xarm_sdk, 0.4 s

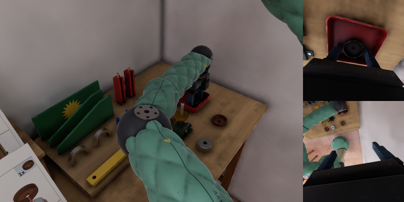R 504 -542 680, 0 0 -100, 0 -100 0, 110. L 710 -451 19, 0 0 -100, -3 -100 0, 68. Camera 352 269 668, 50 -59 -64, -77 -64 -2
right.set_servo_cartesian([503.6, -541.8, 680.1, -179.9, 0.1, 0.0])
right.set_gripper_position(850)
left.set_servo_cartesian([709.7, -451.3, 19.1, 180.0, 0.1, -1.5])
left.set_gripper_position(524)

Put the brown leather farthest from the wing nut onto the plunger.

right.set_servo_cartesian([503.5, -541.8, 680.3, -179.9, 0.1, 0.1])
left.set_servo_cartesian([709.2, -450.9, 60.2, 179.9, 0.1, -1.4])
